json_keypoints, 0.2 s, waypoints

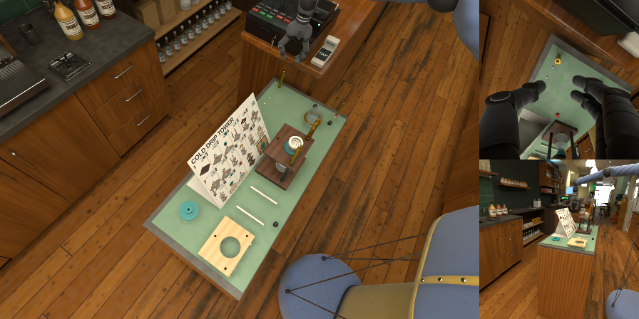R 896 -671 1088, -1 7 -100, -90 -44 -2, 47, tips 0 -36 177, 15 33 178, -15 33 178. Base. Camera 583 354 1910, 21 -43 -88, -83 -56 8
{"arm": {"points": [897.3, -679.7, 1207.6, 925.5, -656.5, 1088.5, 865.8, -686.1, 1087.3], "thumb": [0.0, -35.9, 176.8], "index": [15.2, 33.2, 177.8], "middle": [-15.2, 33.2, 178.0]}, "base": [0.0, 0.0, 0.000]}

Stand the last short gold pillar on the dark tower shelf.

{"arm": {"points": [911.0, -688.3, 1183.8, 937.6, -669.1, 1064.3, 882.8, -697.1, 1063.5], "thumb": [0.0, -31.0, 175.8], "index": [15.2, 30.2, 177.8], "middle": [-15.2, 29.2, 178.0]}, "base": [0.0, -0.2, 0.000]}
